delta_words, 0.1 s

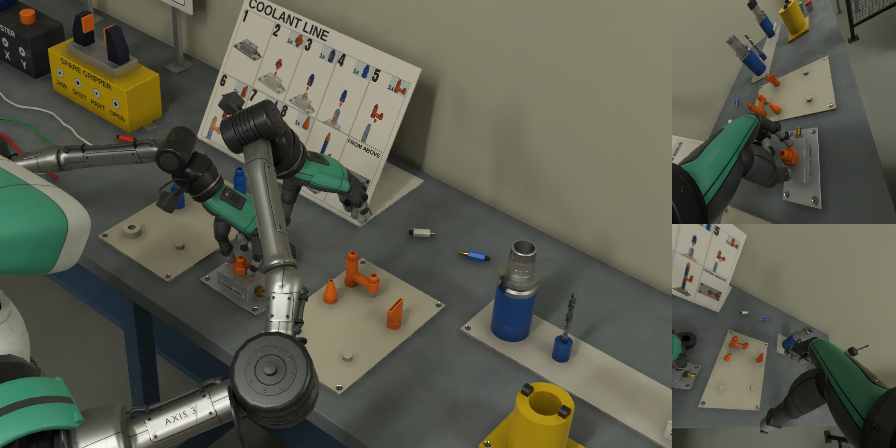R 1 972 1247, 0 100 0, 86 0 50, 96, tips 15 -12 123, 21 106 124, 4 106 125, -13 107 122, -28 104 102. L -120 1192 1408, 0 100 0, -98 0 22, 14, tips 4 -27 125, 26 -67 126, 6 -45 74, -9 -40 65, -21 -40 58. Camera 1249, 2 62 79, 100 -3 0

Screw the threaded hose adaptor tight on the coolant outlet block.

R right 0 L right 0 open 5t513503499i488498500m500500500r500500500l500500500
